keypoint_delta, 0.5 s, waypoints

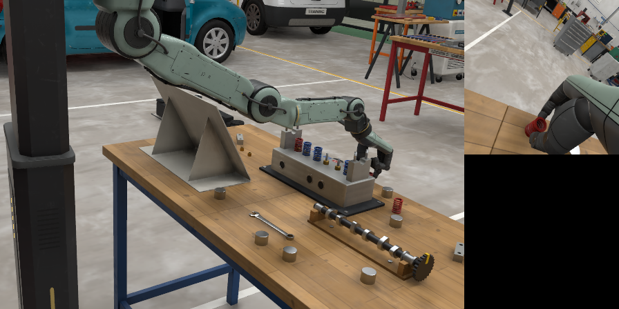R 488 651 1647, 0 100 0, 94 0 34, 11, tips 19 35 149, 20 79 150, 8 52 89, -13 49 79. Base. Camera 1549, 2 35 94, 100 -7 0

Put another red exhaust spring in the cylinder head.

R500490501511500503489501495t502518495i503482495m501500496r500500496 B500500500
